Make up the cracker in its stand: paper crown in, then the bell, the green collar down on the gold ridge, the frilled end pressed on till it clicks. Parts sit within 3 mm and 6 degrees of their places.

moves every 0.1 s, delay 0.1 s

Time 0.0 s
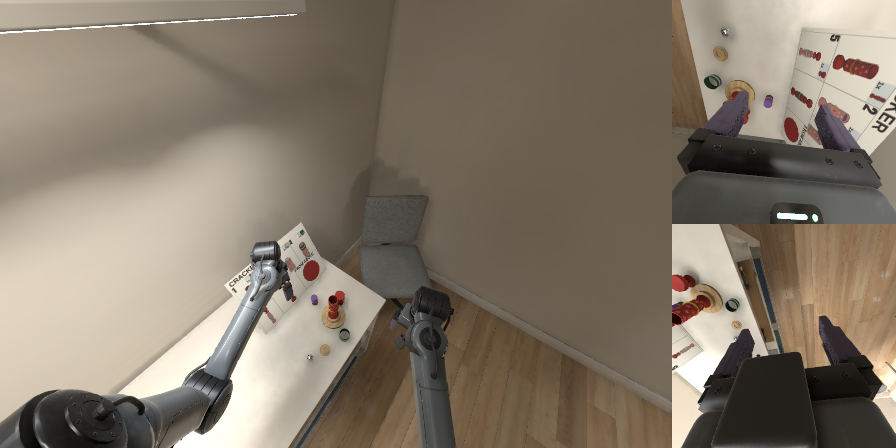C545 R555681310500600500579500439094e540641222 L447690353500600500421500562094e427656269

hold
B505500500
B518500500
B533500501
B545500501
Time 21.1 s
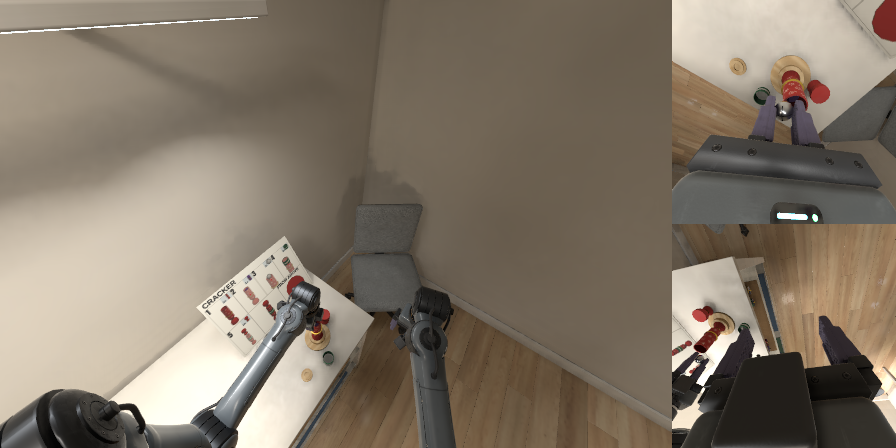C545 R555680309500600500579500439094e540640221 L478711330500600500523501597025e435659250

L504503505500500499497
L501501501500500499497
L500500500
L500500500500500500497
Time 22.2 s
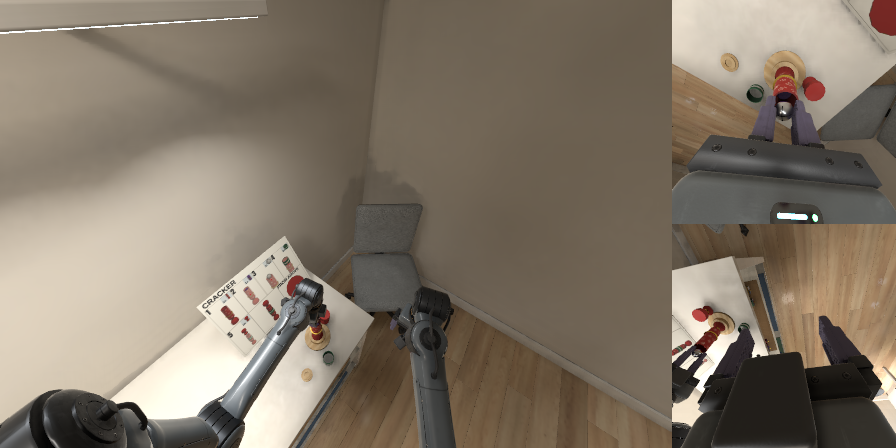C545 R555680309500600500579500439094e540640221 L480713333501600500523500597025e437658253

L500501500
L500502501500500500497
L500503501
L500503502
L500503501
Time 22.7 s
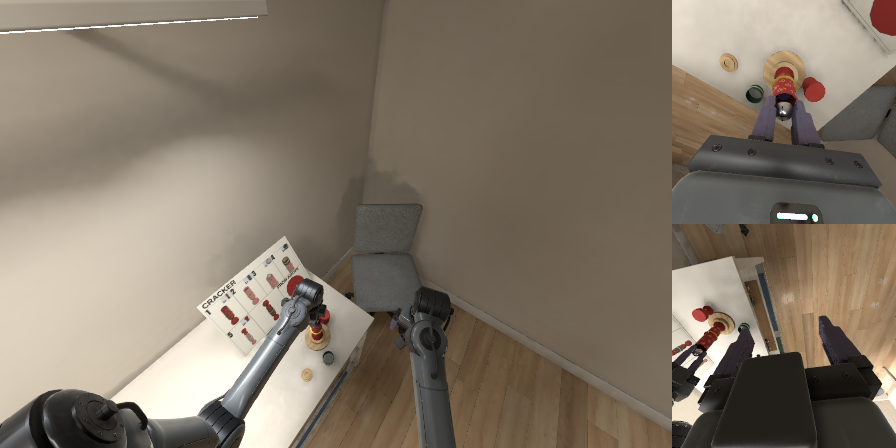C545 R555680309500600500579500439094e540640221 L480714333500600500523500597025e437658253

L500502501
hold
hold
L500500500500501500517
hold
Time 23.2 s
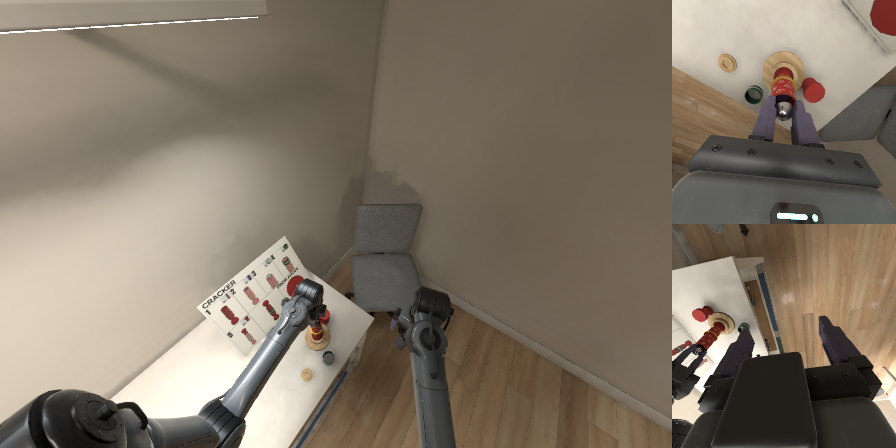C545 R555680309500600500579500439094e540640221 L480715334500600500523500597025e438658253

hold
hold
hold
hold
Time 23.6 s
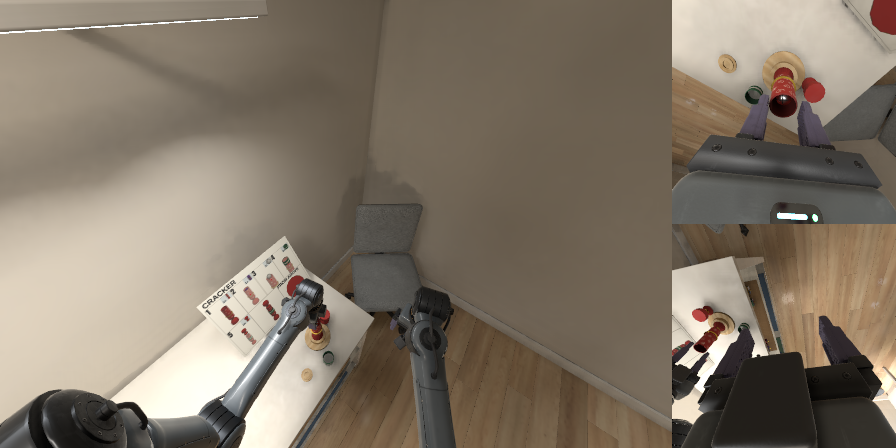C545 R555680309500600500579500439094e540640221 L480715334500600499524500597042e438658253

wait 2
L503496496500500500503
L507493491500500500510
L510494483
L512496477500499500516
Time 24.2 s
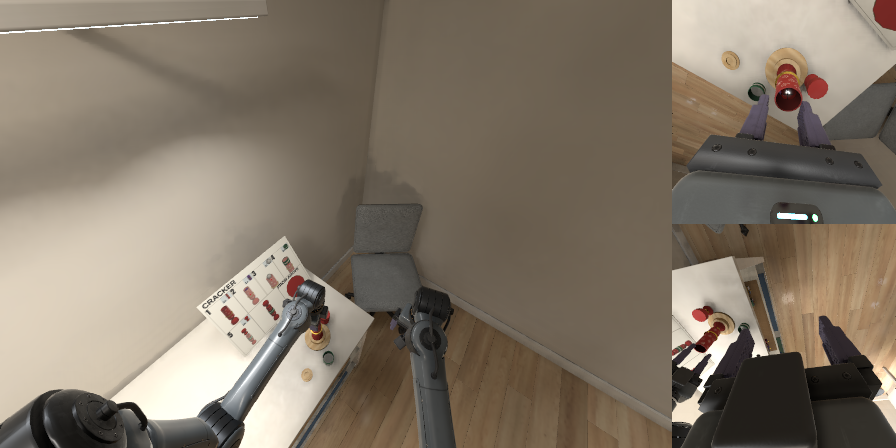C545 R555680309500600500579500439094e540640221 L482713331501600500524500597049e437658252

L514500473
L515504472500500500507
L516508472
L515512473
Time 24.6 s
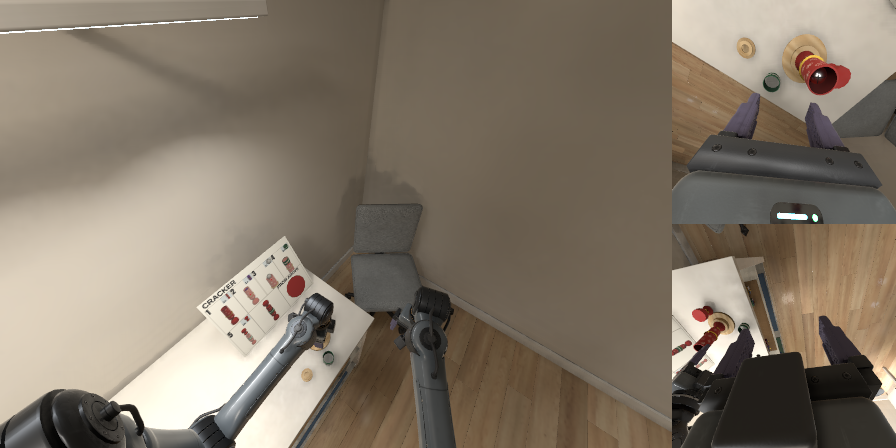C545 R555680309500600500579500439094e540640221 L488713319500600500524500597065e434659247

L510521482
L505529491
L503533496
L502534499
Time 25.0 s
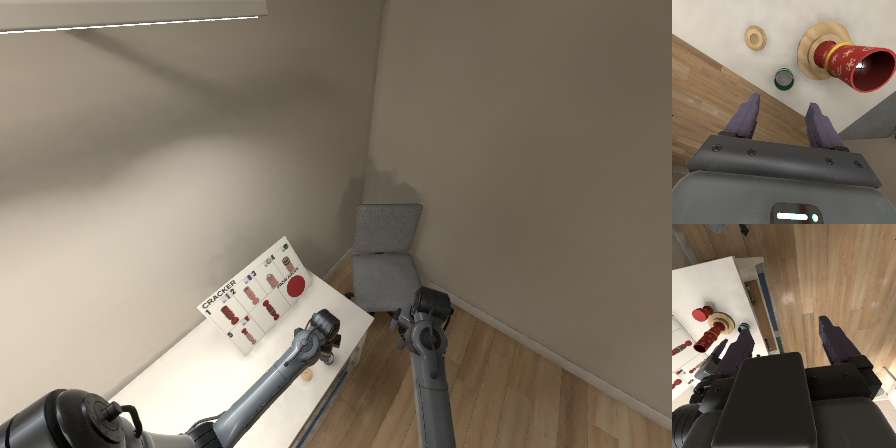C545 R555680309500600500579500439094e540640221 L492724312500600500524500597065e432659244

L500535500500500500500
L499536500e510500502
L500537500
L501535499
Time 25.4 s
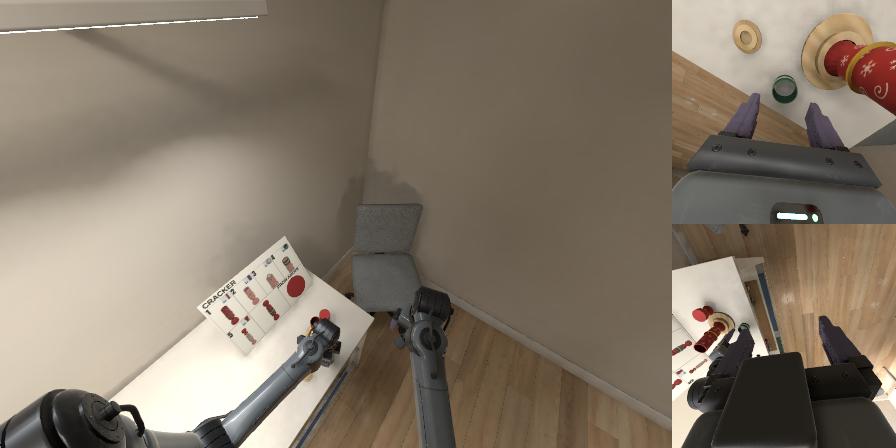C545 R555680309500600500579500439094e540640221 L492740312500600499524501597065e436659245

L500530500
L500524500
L500518500
L500512500
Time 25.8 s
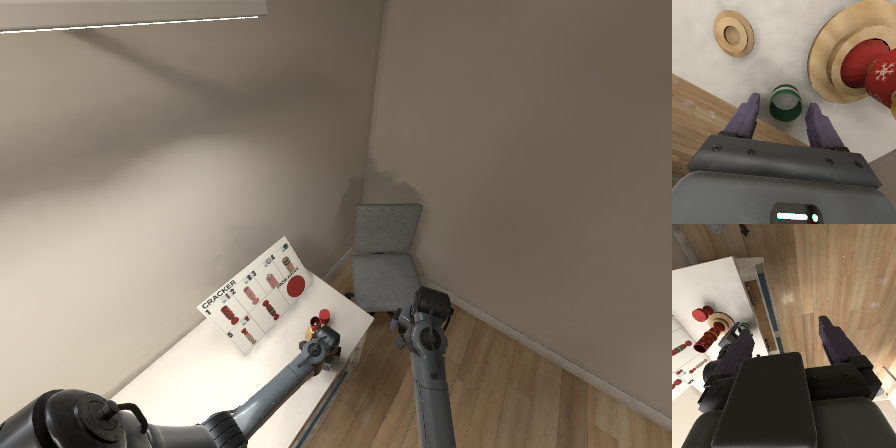C545 R555680309500600500579500439094e540640221 L493753312500600499524501597065e440658248

L500506500
L500502500
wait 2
L500500500500500500496
hold
